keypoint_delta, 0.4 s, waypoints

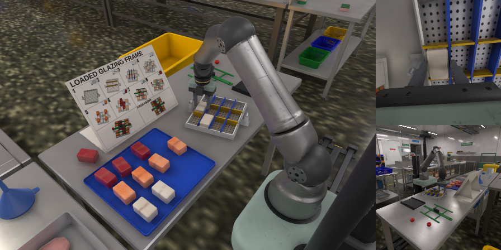R 56 703 960, 0 100 0, 92 0 -38, 49. Base. Camera 749, -1 65 76, 100 1 0

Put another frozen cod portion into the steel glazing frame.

R500491499
